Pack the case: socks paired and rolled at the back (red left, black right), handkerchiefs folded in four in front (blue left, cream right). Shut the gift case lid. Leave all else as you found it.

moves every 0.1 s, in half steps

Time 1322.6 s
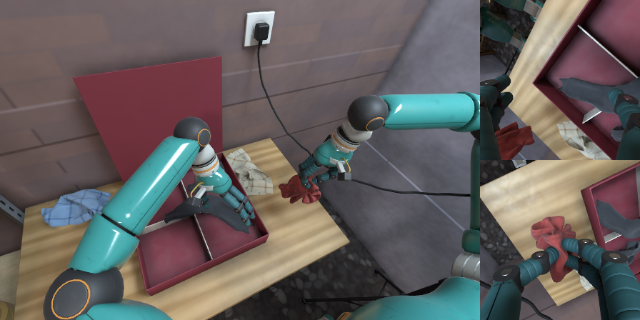C548 R560624346482598498402482490003t500491645i512510646m488511646e645568350 L504634326533593482419538544120t500570645i512432646m488432646e456596269

B505513513
B508520521
B510526527
B511530531
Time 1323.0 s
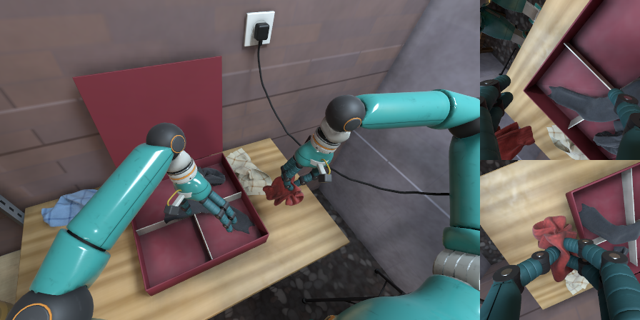C548 R548624344482598497403482485003t500491645i512510646m488511646e630568352 L493634321534593483417538540120t500570645i512432646m488432646e446596261

B512533534
B512533534
B512531532
B510527528
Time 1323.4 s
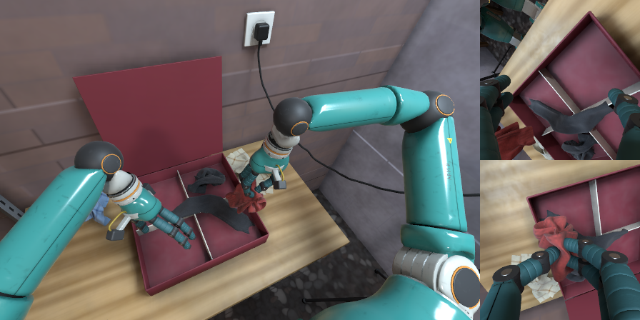C548 R518624336483598495405482475002t500491645i512510646m488511646e602568353 L466634307536593487413538531120t500570645i512432646m488432646e429596244

B508522523
B506516517
B504508509
hold
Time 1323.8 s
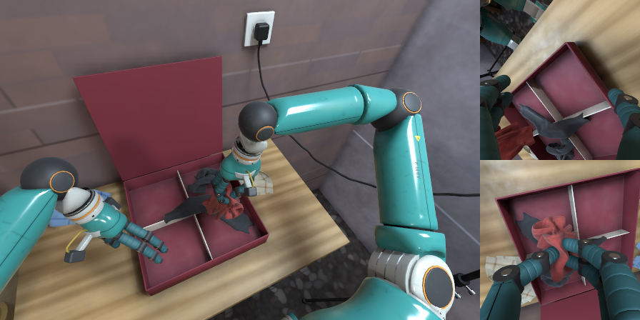C548 R505624331483598494406482469002t500491644i512510646m488511646e588568353 L454634300536593489411538526120t500570645i512432646m488432646e420596235

hold
hold
hold
hold
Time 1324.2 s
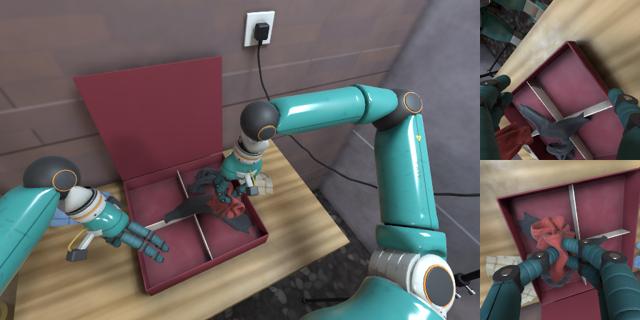C548 R506624331483598494406482470002t500491644i512510646m488511646e588568353 L455634300536593489411538526120t500570645i512432646m488432646e421596235

hold
hold
hold
hold
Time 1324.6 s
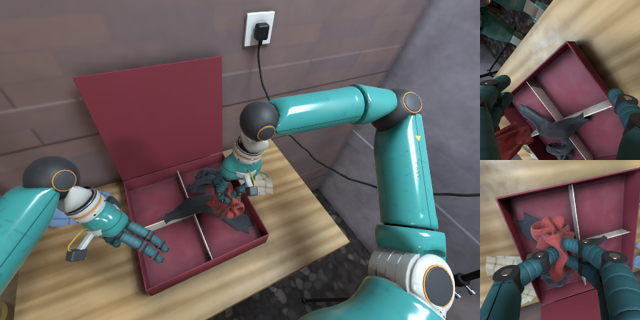C548 R506624331483598494406482470002t500491644i512510646m488511646e588568353 L455634300536593489411538526120t500570645i512432646m488432646e421596235

hold
hold
hold
hold
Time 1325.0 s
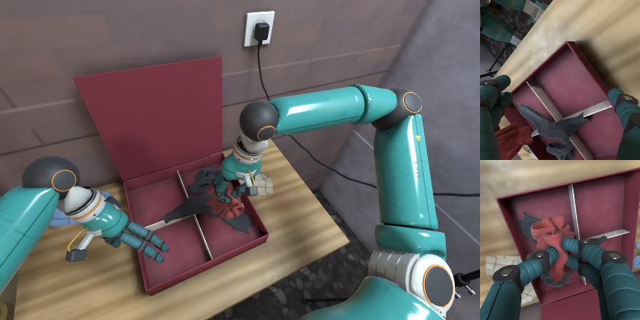C548 R506624331483598494406482470002t500491644i512510646m488511646e588568353 L455634300536593489411538526120t500570645i512432646m488432646e421596235

hold
hold
hold
hold
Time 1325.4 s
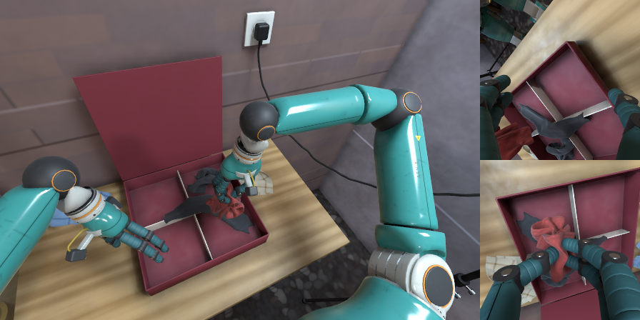C548 R506624331483598494406482470002t500491644i512510646m488511646e588568353 L455634300536593489411538526120t500570645i512432646m488432646e421596235

hold
hold
hold
hold
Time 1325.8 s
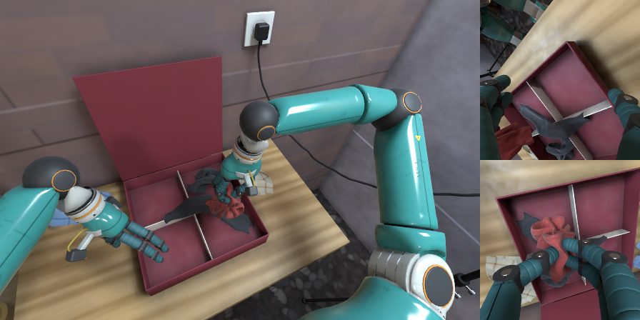C548 R506624331483598494406482470002t500491644i512510646m488511646e588568353 L455634300536593489411538526120t500570645i512432646m488432646e421596235

hold
hold
R498500504
R490504520500504500500
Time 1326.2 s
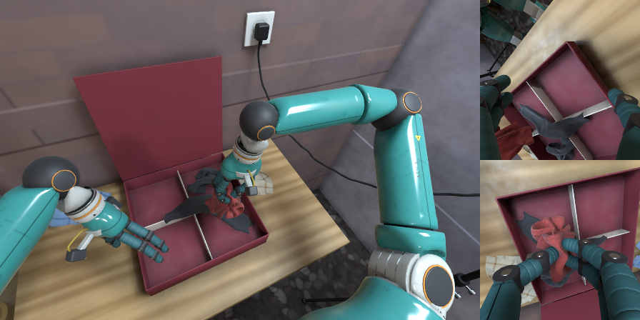C548 R506624332483598494406482470002t500491644i512510646m488511646e588568353 L455634300536593489411538526120t500570645i512432646m488432646e421596235

R479506538500508500500
R473508545500508498500
R471508547500508498500
R471508547502510500500
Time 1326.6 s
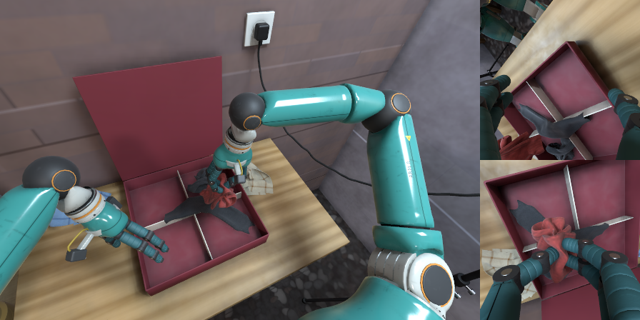C548 R501625339484598495405483474002t500491644i512510646m488511646e584570354 L455634300536593489411538526120t500570645i512432646m488432646e421596235

R471508545502510500500e478502500
R473510541500508500500e476502499
R475512539500508500500
R477514539502510498500
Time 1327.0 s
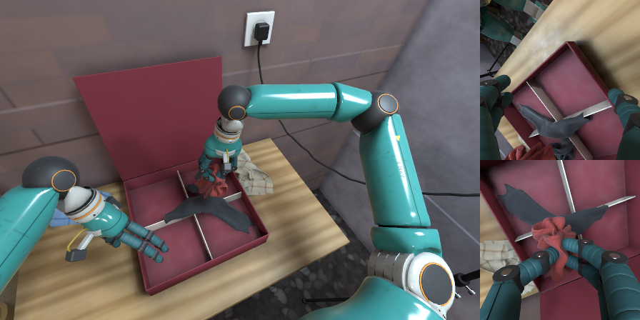C548 R495627349484599496403483481002t500491645i512510646m488511646e579571355 L455634300536593489411538526120t500570645i512432646m488432646e421596235

R475514539502510498500
R475512537502508498500
R475512539500508498500
R475514539500510498500
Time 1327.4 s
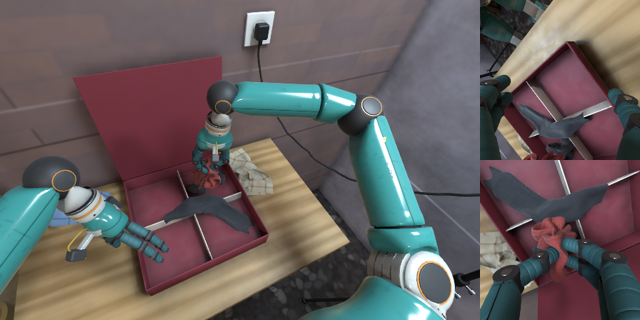C548 R489630359485599498402485488002t500491645i512510646m488511646e572574355 L455634300536593489411538526120t500570645i512432646m488432646e421596235

R475512537502510498500e468506493
R484506522
R494500508
hold
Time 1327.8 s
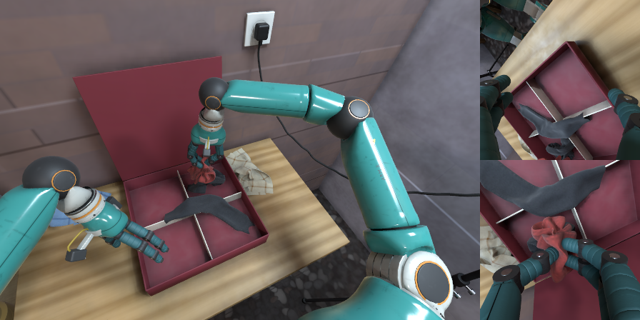C548 R486632364486599499401486493002t500491644i512510646m488511646e568575354 L455634300536593489411538526120t500570645i512432646m488432646e421596235

R502500500
hold
hold
hold
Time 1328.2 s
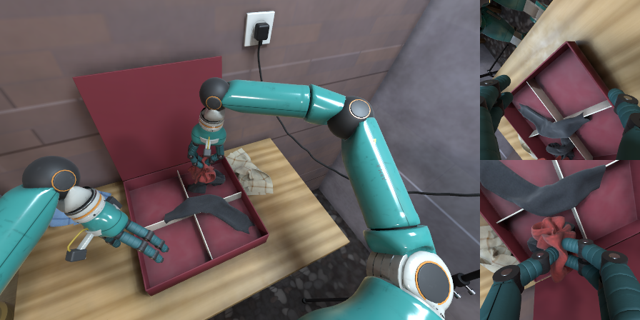C548 R486632364486599499401486493002t500491644i512510646m488511646e568575354 L455634300536593489411538526120t500570645i512432646m488432646e421596235

hold
hold
hold
hold
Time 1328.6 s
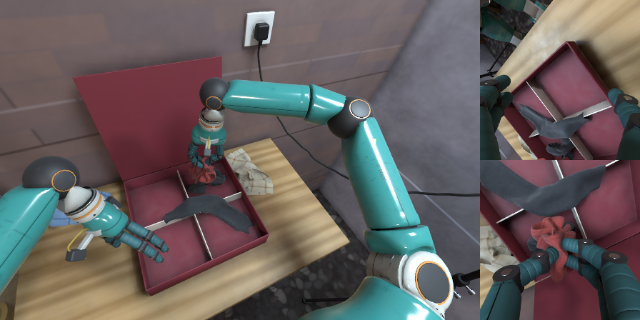C548 R486632364486599499401486493002t500491644i512510646m488511646e568575354 L455634300536593489411538526120t500570645i512432646m488432646e421596235

hold
hold
hold
hold
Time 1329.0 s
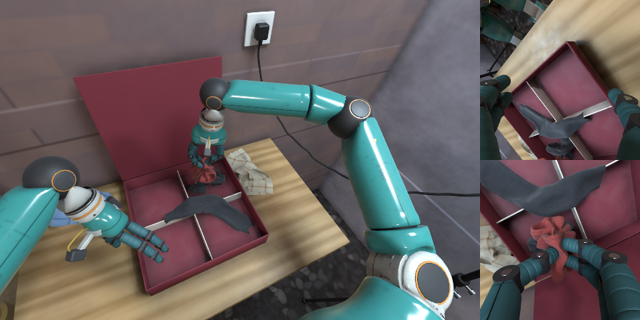C548 R486632364486599499401486493002t500491644i512510646m488511646e568575354 L455634300536593489411538526120t500570645i512432646m488432646e421596235

hold
hold
hold
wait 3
R494510504
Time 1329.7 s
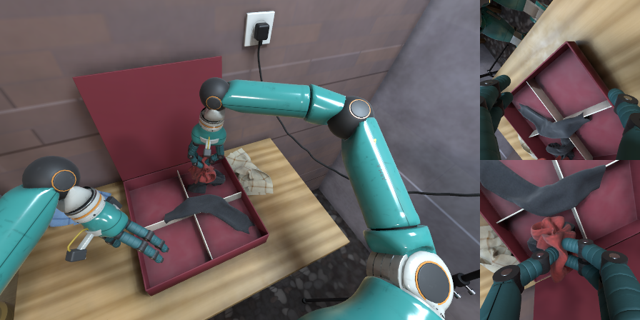C548 R486632364486599499401486493002t500491644i512510646m488511646e568575354 L455634300536593489411538526120t500570645i512432646m488432646e421596235

R490520506500498498500
R488526508500496496500
R486526508500496496500
R486524506
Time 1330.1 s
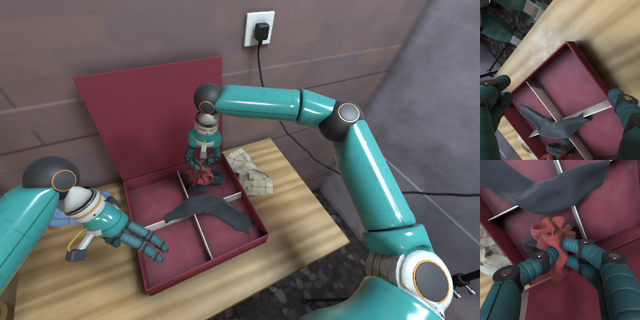C548 R483637366488599499401488490002t500491645i512510646m488511646e564578354 L455634300536593489411538526120t500570645i512432646m488432646e421596235

R488522506500498498500
R484516500500496496500
R476510493
R474508489
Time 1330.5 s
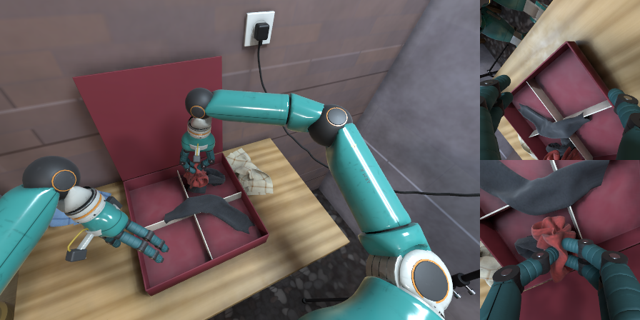C548 R479641365491600498401490489002t500491645i512510646m488511646e559581353 L455634300536593489411538526120t500570645i512432646m488432646e421596235

R476510491502498498500
R476510491
R474510489
R476508489500498500500e472502487
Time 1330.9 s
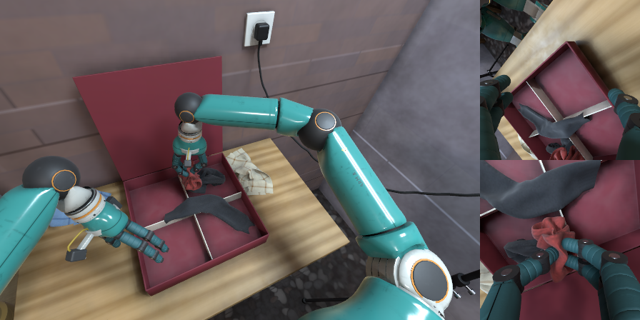C548 R473643363492600499401492487002t500491645i512510645m488511646e553583351 L455634300536593489411538526120t500570645i512432646m488432646e421596235

R476506489500498498500e470502485
R476506489500498498500e470504485
R476510489500498498500
R478514492500496498500
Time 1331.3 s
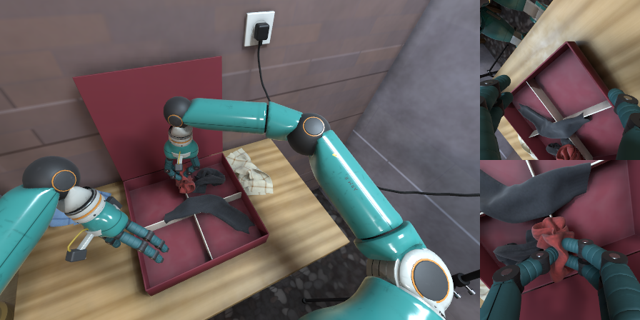C548 R469644361493600499401493486002t500491645i512510645m488511646e546584348 L455634300536593489411538526120t500570645i512432646m488432646e421596235

R480514494502494498500
R482516496502494498500
R482516498500494498500
R480514498500492498500
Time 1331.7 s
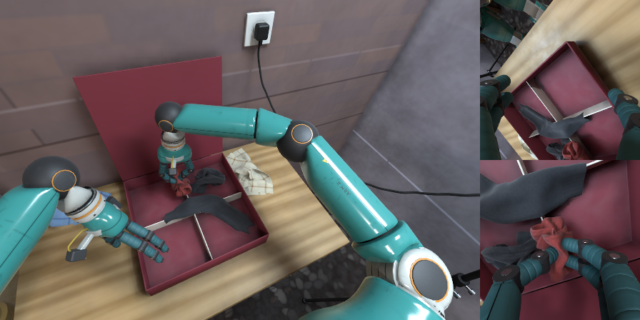C548 R464648360495600499402495481002t500491645i512510645m488511646e541587345 L455634300536593489411538526120t500570645i512432646m488432646e421596235

R478514498500492498500
R478514496502494498500
R482514496502494498500
R488508498
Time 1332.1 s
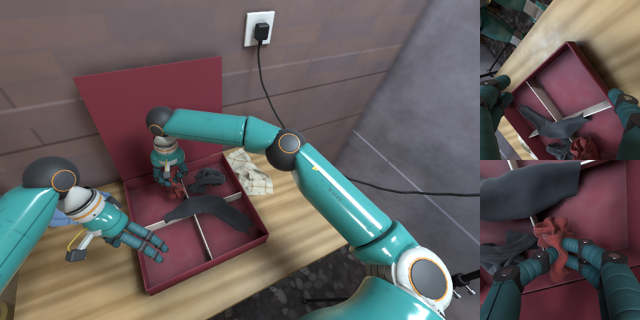C548 R460651359497600499403497476002t500491645i512510645m488511646e535591341 L455634300536593489411538526120t500570645i512432646m488432646e421596235

hold
hold
hold
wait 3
R502498500
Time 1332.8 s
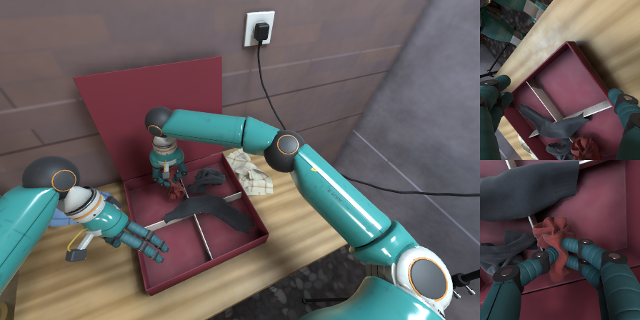C548 R460651359497600499403497476002t500491645i512510645m488511646e534591341 L455634300536593489411538526120t500570645i512432646m488432646e421596235

hold
hold
hold
R494504498500496498500
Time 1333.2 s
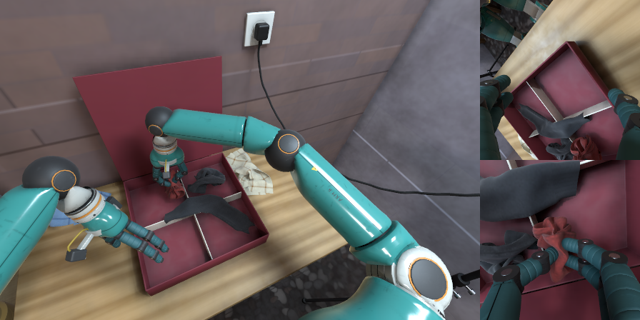C548 R460651359497600499403497476002t500491645i512510645m488511646e535591341 L455634300536593489411538526120t500570645i512432646m488432646e421596235

R488508496500494498500
R486512494500494498500
R488512494500492498500
R488510496500492498500
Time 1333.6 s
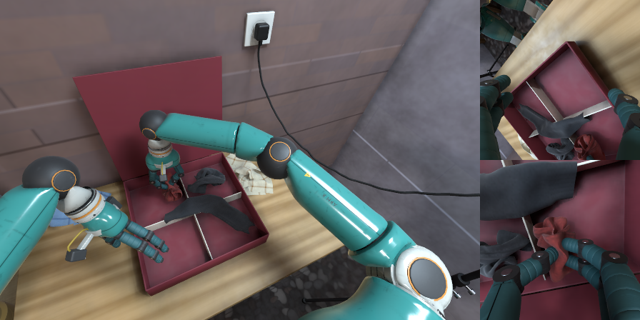C548 R457653358498600499405498470002t500491645i512510645m488511646e530594338 L455634300536593489411538526120t500570645i512432646m488432646e421596235

R486510496502494498500
R484512496502494498500
R486510496502492498500
R488510496500492498500
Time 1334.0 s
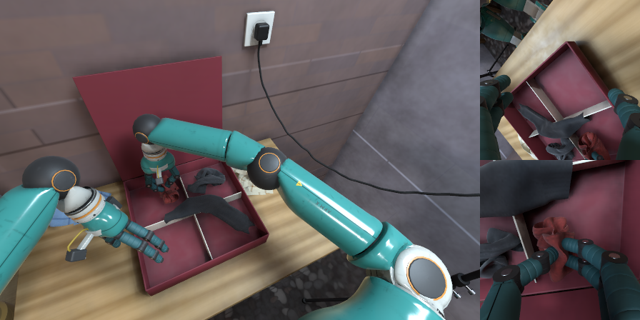C548 R454655357500600500406500466002t500491645i512510645m488511646e525597333 L455634300536593489411538526120t500570645i512432646m488432646e421596235

R490512496500494500500
R488514496500494500500
R486512498500494500500
R486512496500494500500
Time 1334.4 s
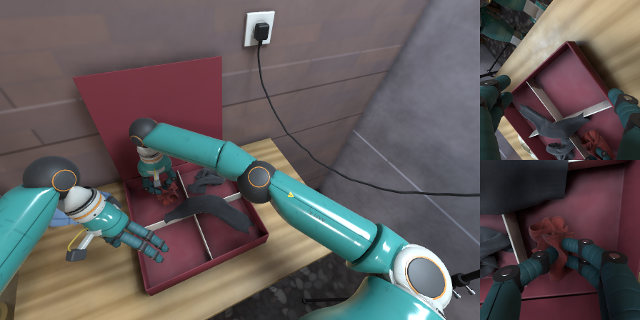C548 R452658356500600499408500461002t500491645i512510646m488511646e520602327 L455634300536593489411538526120t500570645i512432646m488432646e421596235

R490512494502494500500e473524459
Re485516474
hold
R500500502500500500500
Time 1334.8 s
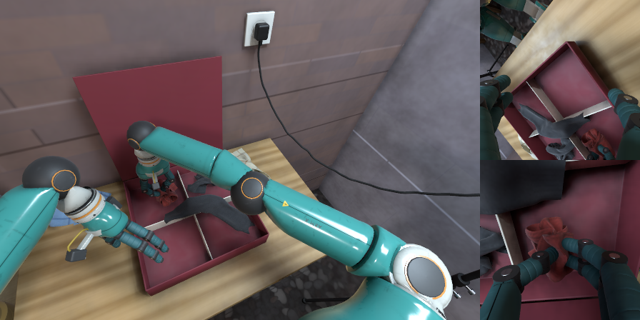C548 R451659356500600500409500459002t500491644i512510646m488511646e517605322 L455634300536593489411538526120t500570645i512432646m488432646e421596235

R500500500
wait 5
R500502500
R500506504498500502500
R502510506e512500520
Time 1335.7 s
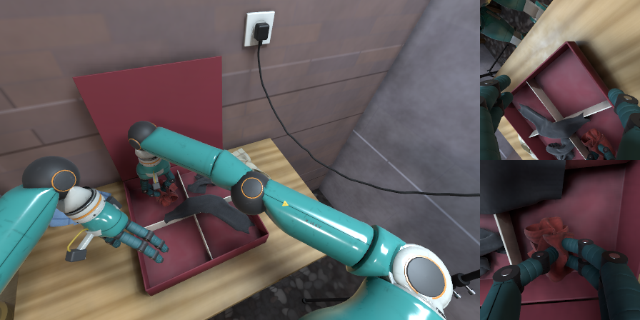C548 R451660356499600499409499459002t500491644i512510646m488511646e517605322 L455634300536593489411538526120t500570645i512432646m488432646e421596235

R504512508496500504500e521494538
R504514510496500506500e529492545
R504512508496502508500e535494551
R504510504494500510500
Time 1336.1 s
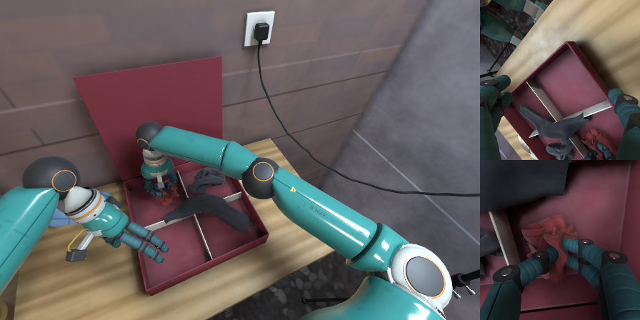C548 R451663358495600496409494460002t500491644i512510646m488511646e523604331 L455634300536593489411538526120t500570645i512432646m488432646e421596235

R504502504494500514500
R504498500496500514500
R504494498496500512500
R504492496496500510500
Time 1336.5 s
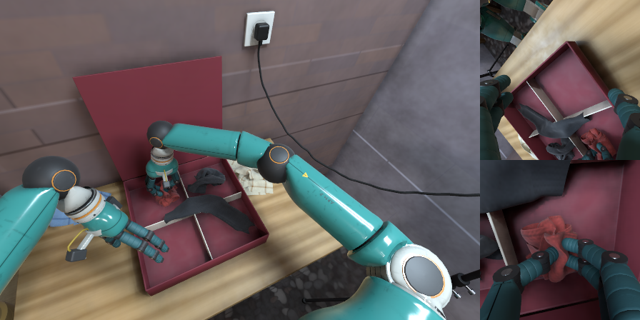C548 R452662358485599493410484460002t500491644i512510646m488511646e532602341 L455634300536593489411538526120t500570645i512432646m488432646e421596235

R504494496498500508500
R502496498e514504512
hold
hold
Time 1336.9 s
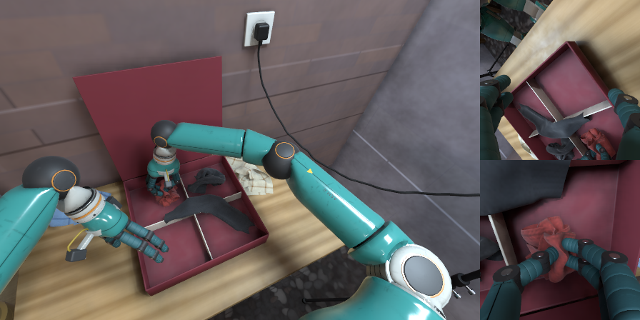C548 R452662357483598492410481460002t500491644i512510646m488511646e535602344 L455634300536593489411538526120t500570645i512432646m488432646e421596235

hold
R506502504496500506500
R510504506494500514500
R514506506494500516500
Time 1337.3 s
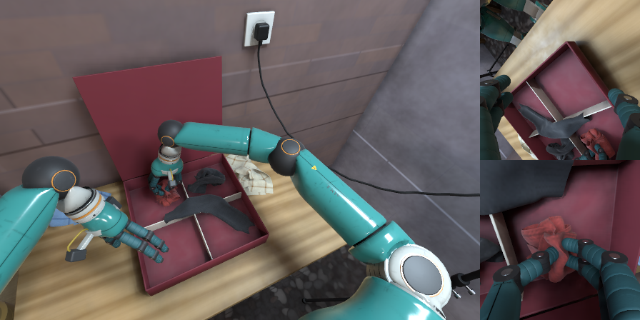C548 R454662358477597490412474461002t500491644i512510646m488511646e539602347 L455634300536593489411538526120t500570645i512432646m488432646e421596235

R514504504494498514500
R512504506494500514500
R512504506494500514500
R512504506494500512500
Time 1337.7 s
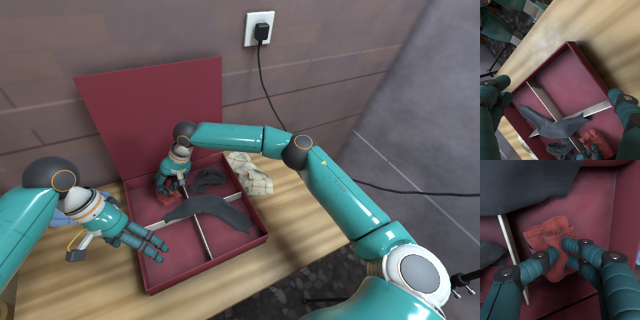C548 R456663359468594486415465462002t500491644i512510646m488511646e548604354 L455634300536593489411538526120t500570645i512432646m488432646e421596235

R510502504494500512500
R506502502
hold
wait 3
R502502500
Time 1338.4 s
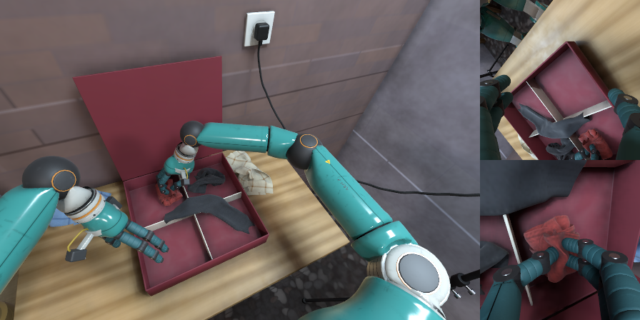C548 R457663359463591483417460463002t500491644i512510646m488511646e552606356 L455634300536593489411538526120t500570645i512432646m488432646e421596235

hold
hold
hold
R502500500504500492500t500507497i500494498m500494498
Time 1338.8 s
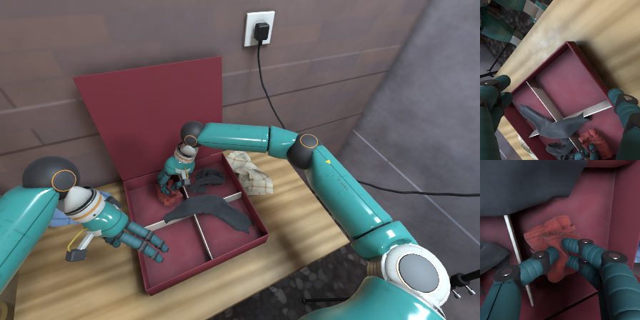C548 R457663360464592484416460463002t500491644i512510646m488511646e552606356 L455634300536593489411538526120t500570645i512432646m488432646e421596235

R504500500508500484500t500506497i500495498m500495498
R502498500508500480500t500504498i500496499m500496499
R502498502508500478500t500497500i500502500m500501500
R502498502510500478500t500493501i500505501m500504501
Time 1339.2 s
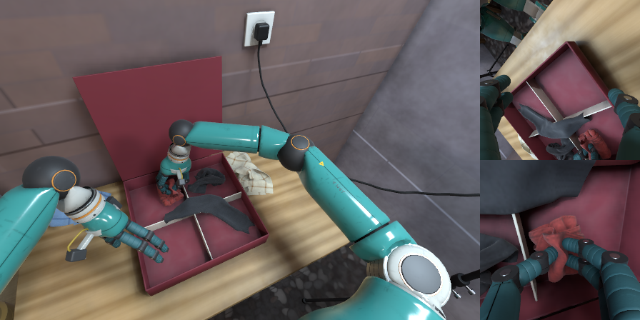C548 R458663360476596489412474461004t500490645i512511646m488511646e545603352 L455634300536593489411538526120t500570645i512432646m488432646e421596235

R502498500510500480500t500493501i500505501m500505501
R502500500511500476500t500491501i500507501m500507501
R502500502513500472500t500495500i500504500m500506500
R502498502513500472500t500495500i500505500m500508500
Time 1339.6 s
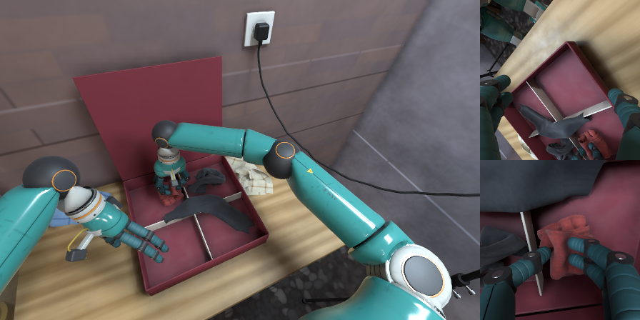C548 R459663360494600497409493459020t500481646i512517647m488518647e535602344 L455634300536593489411538526120t500570645i512432646m488432646e421596235

R502494502511500476500
R502484502504500490500t500496500i500504500m500507499
R500472502498500506500t500496500i500504500m500506499
R502466504494500516500i500504500m500503500e533472531
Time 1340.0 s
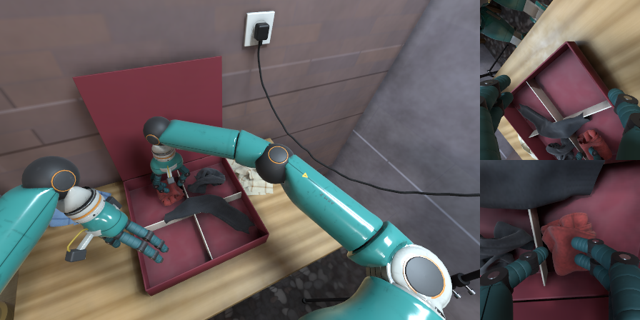C548 R460659361500600500409500459032t500476646i512522647m488526646e531600340 L455634300536593489411538526120t500570645i512432646m488432646e421596235

R500468500494500516500t500496500i500504500 Le500502500
R504470496496500512500i500503500e533478527
R510478492496500508500t500496500i500504500m500501500
R510466494496500508500
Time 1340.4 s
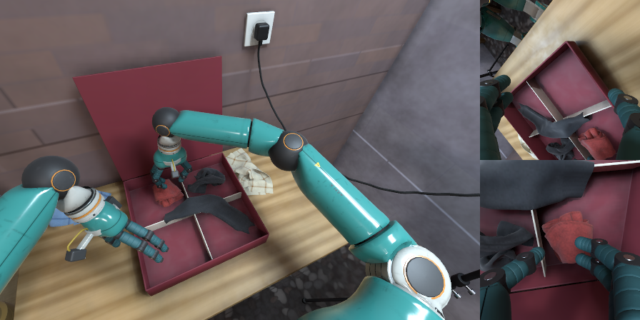C548 R460653360492600497409491459037t500472646i512526647m488527647e538595346 L455634300536593489411538526120t500570645i512432646m488432646e421596235

R512476490496500506500t500497500i500504500m500503500
R510476490496500508500
R510476492496500508500t500497500i500503500m500503500
R512474494496500506500
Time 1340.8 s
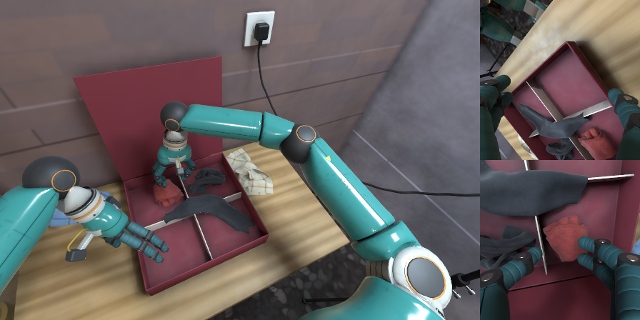C548 R463647358486599494410485460043t500469646i512530647m488530647e544593349 L455634300536593489411538526120t500570645i512432646m488432646e421596235

R512474492496500506500t500497500i500503500m500503500
R510474492496500508500
R510476494498500506500t500498500m500502500
R506484496
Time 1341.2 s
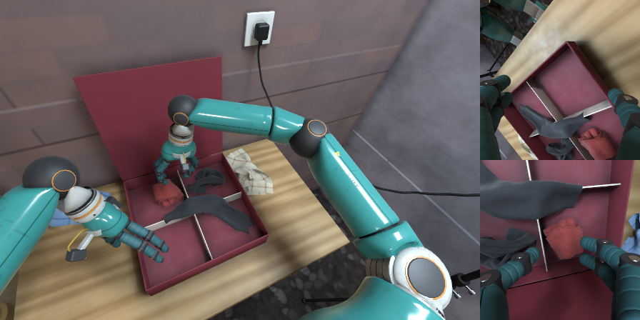C548 R465641357481598492411480460049t500466646i512532647m488532646e550590352 L455634300536593489411538526120t500570645i512432646m488432646e421596235

hold
hold
R500502500
R502502500500502502500
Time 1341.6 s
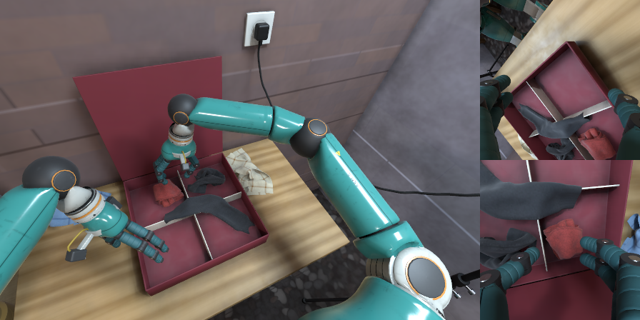C548 R465641356481598492411480460049t500466646i512533647m488533646e550590352 L455634300536593489411538526120t500570645i512432646m488432646e421596235

R508506502500514502500e516492506
R516508506500530500500t500501500i500499500m500499500
R518508508500536500500
R518510508498536500500
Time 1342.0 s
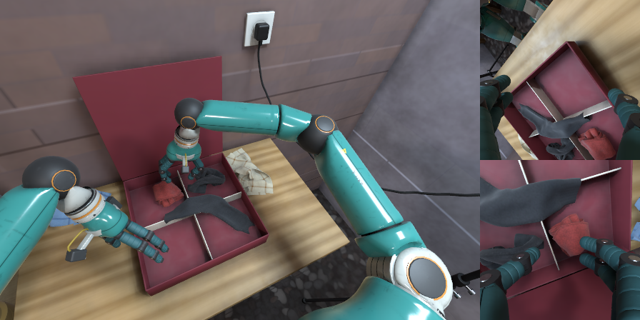C548 R468643358479598496404479480048t500467646i512532647m488532646e554588354 L455634300536593489411538526120t500570645i512432646m488432646e421596235

R518510508498536500500
R518510508500538500500t500501500i500499500
R518508506500536500500m500499500
R518508506500536500500e516486502
